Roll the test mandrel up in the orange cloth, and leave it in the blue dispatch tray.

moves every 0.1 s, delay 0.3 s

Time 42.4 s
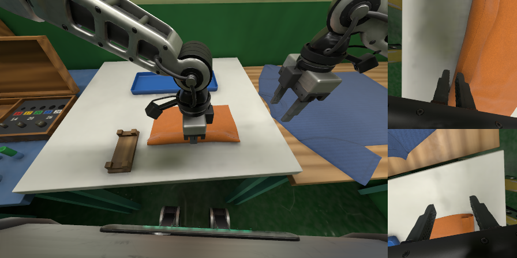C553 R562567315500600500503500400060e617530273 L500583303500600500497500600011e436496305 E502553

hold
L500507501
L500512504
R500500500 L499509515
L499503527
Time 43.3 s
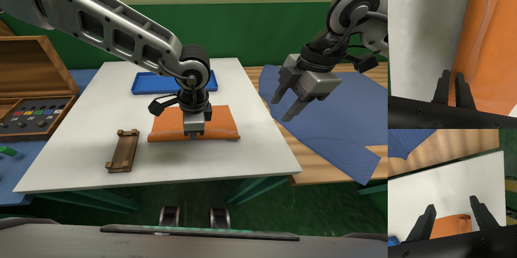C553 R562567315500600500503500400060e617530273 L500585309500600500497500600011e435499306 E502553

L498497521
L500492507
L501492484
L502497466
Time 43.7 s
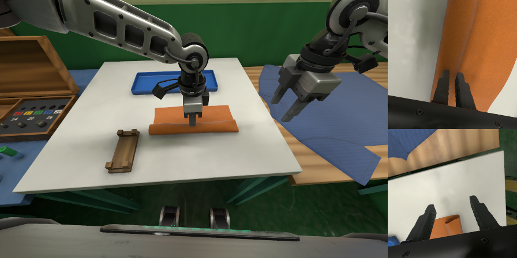C553 R562567315500600500503500400060e617530273 L500585323500600499497501600011e435502307 E502553

L501505474
L500510494
L499508514
L498503526
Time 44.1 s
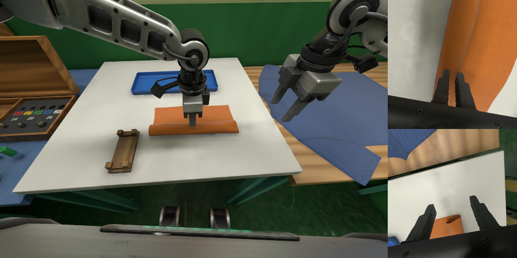C553 R562567315500600500503500400060e617530273 L500583317500600500497500600011e435500306 E502553

L498503531
L499504533
L498504533
L498502531
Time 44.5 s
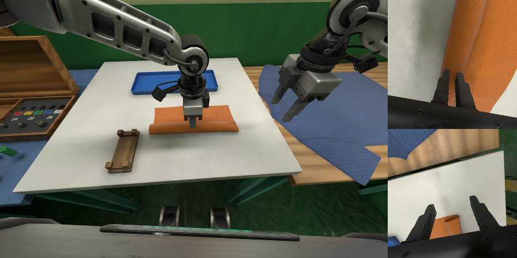C553 R562567315500600500503500400060e617530273 L500585321500600500497500600012e435502307 E502553

L499494521
L500488507e502493498
L501491484e497486495
L503497466
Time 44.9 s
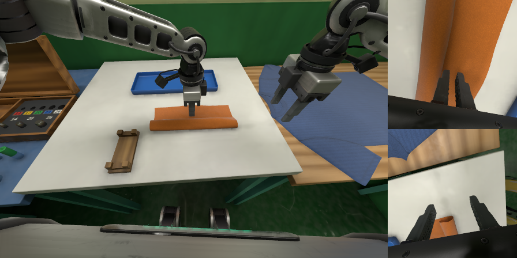C553 R562567315500600500503500400060e617530273 L499586335500600499497501600011e437507309 E502553

L502500474
L500500491
hold
L500500500
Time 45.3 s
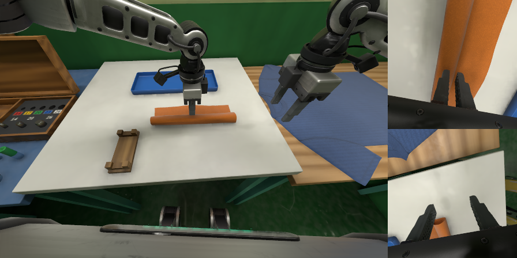C553 R562567315500600500503500400060e617530273 L500583329500600500497500600011e436503307 E502553

L501500499
L501500494
L500501489
L499506492
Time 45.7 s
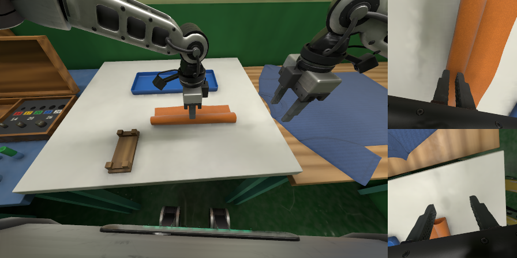C553 R562567315500600500503500400060e617530273 L500583327500600500497500600011e436502307 E502553

L499510499
L499508513
L499503525
L498503530
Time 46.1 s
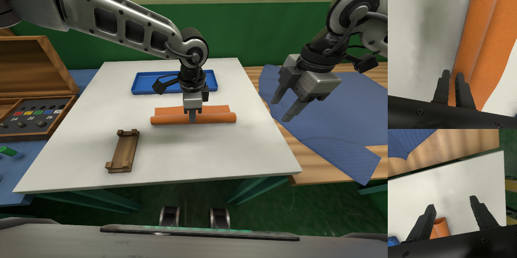C553 R562567315500600500503500400060e617530273 L500585324500600500497500600011e435502307 E502553

L498504531
L498504530
L497504529
L498505521
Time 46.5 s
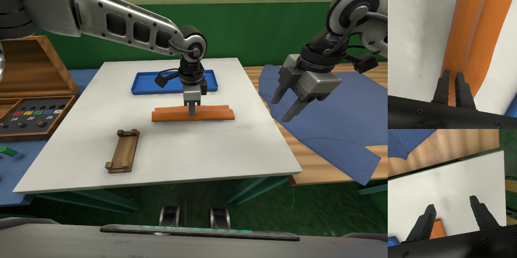C553 R562567315500600500503500400060e617530273 L499585334500600500497500600012e436505308 E502553

L499504512
L499498505
L499492499
L501493480
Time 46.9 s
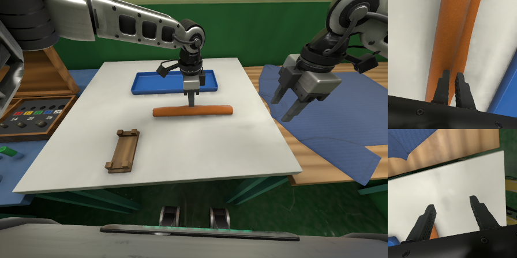C553 R562567315500600500503500400060e617530273 L499585345500600500497500600011e439509310 E502553

L502498463e490484494
L501501472
hold
hold
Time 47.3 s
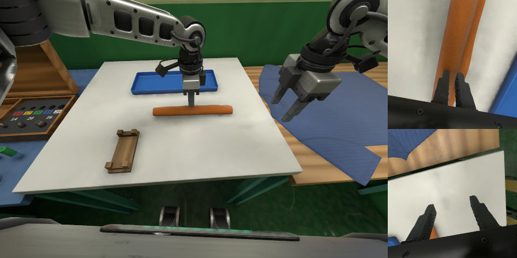C553 R562567315500600500503500400060e617530273 L499583340500600500497500600011e438508309 E502553

L500500500
hold
L501505499
L501509501
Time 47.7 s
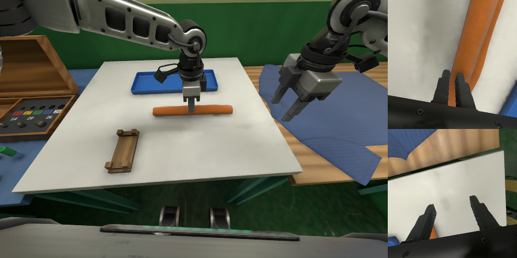C553 R562566315500600500503500400060e617530273 L499583335500600500497500600011e437504308 E502553

L500508512
L498503525
L498504530
L498504529
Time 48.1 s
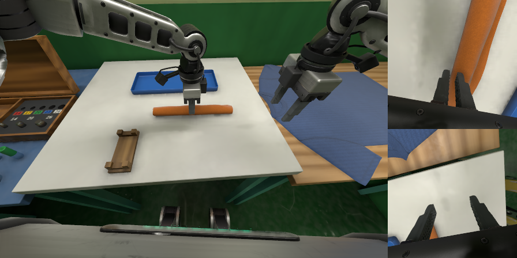C553 R562566315500600500503500400060e617530273 L499585336500600500497500600011e437506309 E502553

L498504521
L499503513
L499498506
L500493502500500500537
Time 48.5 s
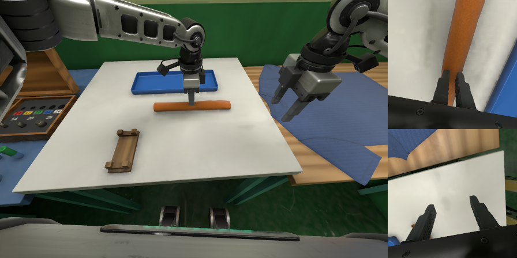C553 R562567315500600500503500400060e617530273 L499585348500600500497500600012e440510310 E502553

L500493497
L501496492
hold
L500500498
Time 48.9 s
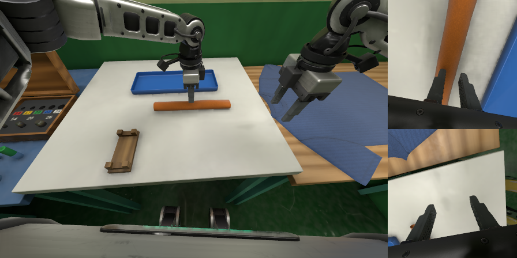C553 R562567315500600500503500400060e617530273 L499583349500600499497501600039e442510310 E502553

hold
hold
hold
hold
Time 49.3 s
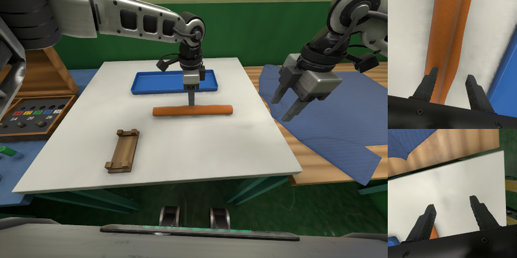C553 R562566315500600500503500400060e617530273 L499582347500600500497500600049e440509310 E502553

hold
hold
hold
hold
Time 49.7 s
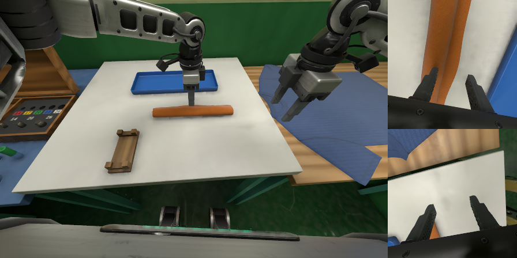C553 R562567315500600500503500400060e617530273 L499582347500600500497500600049e440509310 E502553

L500500498500500500482
L501500487
L502500475501500500472
L502500469e491486495
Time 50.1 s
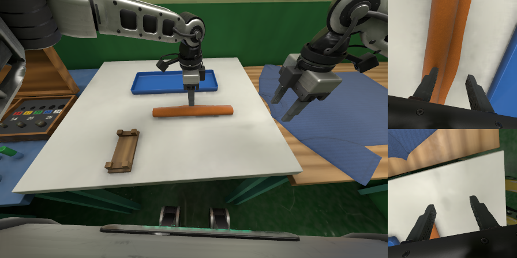C553 R562567315500600500503500400060e617530273 L499583347500600500497500600049e440509310 E502553

L501501470
L500505481
L500510496499500500500
L500508512
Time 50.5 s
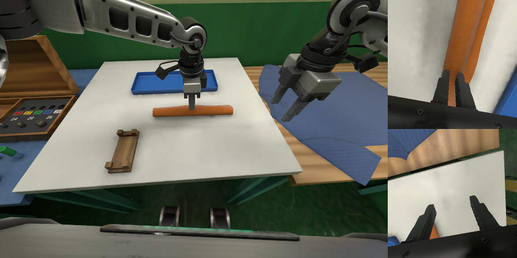C553 R562567315500600500503500400060e617530273 L500583337500600501497499600012e438505308 E502553

L499503523
L498503528
L499503529
L499502529
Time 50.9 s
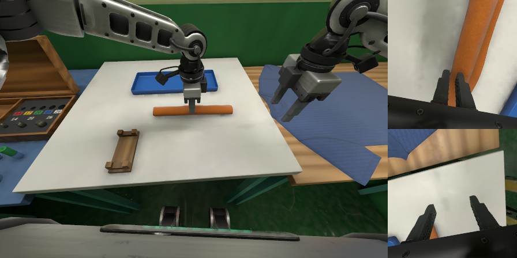C553 R562567315500600500503500400060e617530273 L500585337500600500497500600012e437506309 E502553

L498502529
L498503522
L499502513
L500497506
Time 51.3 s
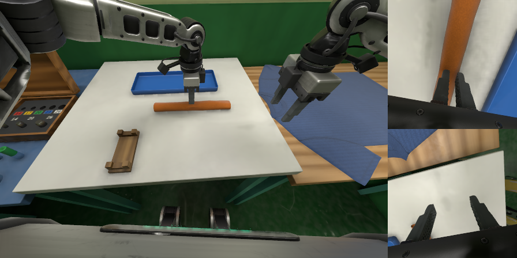C553 R562567315500600500503500400060e617530273 L499585350500600500497500600012e441510310 E502553

L500491500
L500490489
L501495480
L501499485
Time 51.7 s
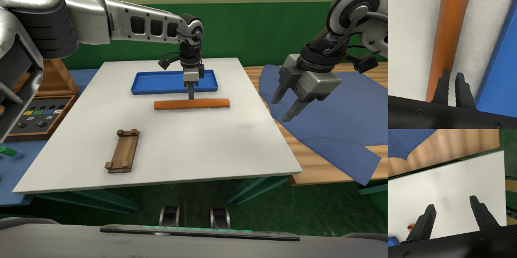C553 R562567315500600500503500400060e617530273 L499584354500600500497500600012e444513311 E502553

L500500495
hold
hold
hold
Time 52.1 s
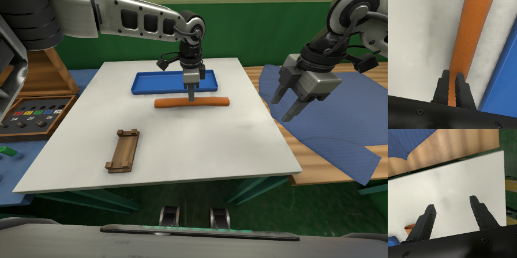C553 R562567315500600500503500400060e617530273 L499582348500600500497500600012e441509310 E502553

hold
hold
L499501516500500500540
L498503530500500500540
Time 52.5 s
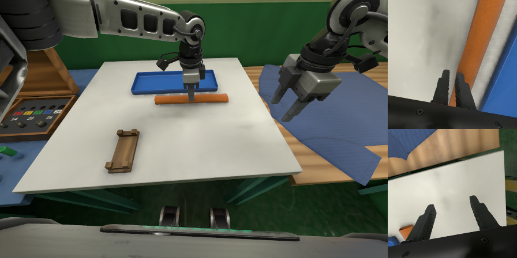C553 R562567315500600500503500400060e617530273 L499582348500600500497500600012e441509310 E502553

L499514523500500500540
L500523508500500500540
L500520501501500500539
L499511500
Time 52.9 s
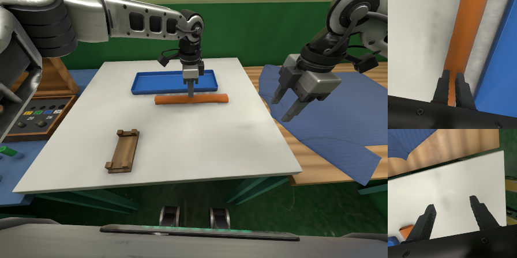C553 R562567315500600500503500400060e617530273 L499583356500600500497500600012e444512310 E502553

L500504500500500500500
L500501500
hold
L500500500500500500460
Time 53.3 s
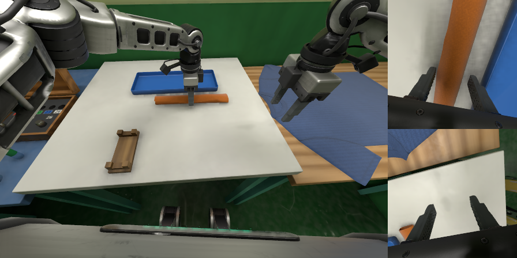C553 R562567315500600500503500400060e617530273 L499590357500600500497500600056e446517311 E502553

L500500500500500500460
L500500500500500500460
L500500500500500500490
L500498500500500500490e501495499
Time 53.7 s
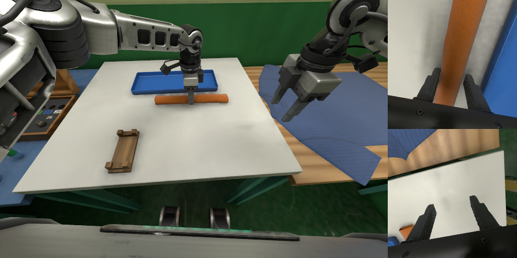C553 R562567315500600500503500400060e617530273 L499591357500600500497500600029e446517312 E502553

L500488500500500500490
L500475500
L500462502
L501455504
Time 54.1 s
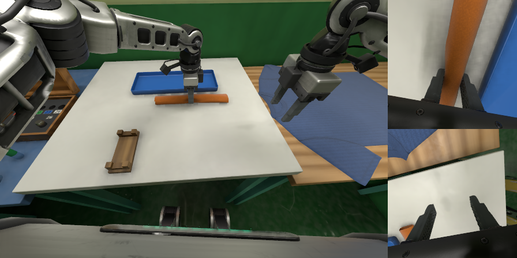C553 R562567315500600500503500400060e617530273 L499590357500600499497501600028e446517311 E502553

L501468503
hold
L500498500
hold
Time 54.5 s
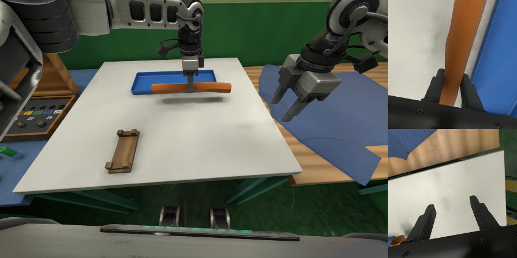C553 R562567315500600500503500400060e617530273 L499575358500600500497500600028e446511310 E502553

L500497500
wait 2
L489498513503500500500
L475500531505499500500
L466503542506498500500
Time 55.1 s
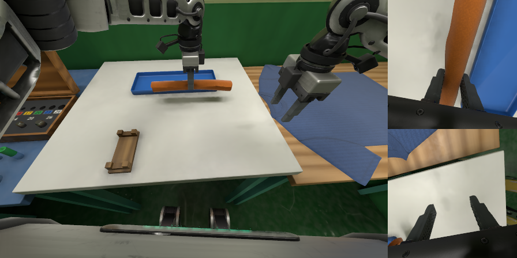C553 R562567315500600500503500400060e617530273 L499575358500600500497500600028e446509310 E502553

L467507543506499500500
L474513536505499501500
L481521529
L489523518
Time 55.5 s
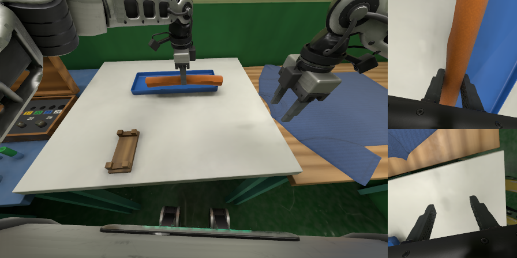C553 R562567315500600500503500400060e617530272 L490576369500600506496494600028e445513310 E502553

L495520507501500500500
L498512502
L499505500
L500501500
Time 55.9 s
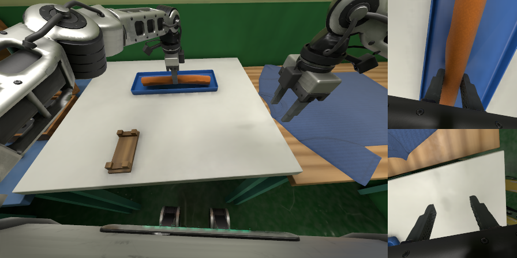C553 R562567315500600500503500400060e617530272 L481585382499600509495491599028e452523311 E502553

hold
hold
L500500500500500500519
hold
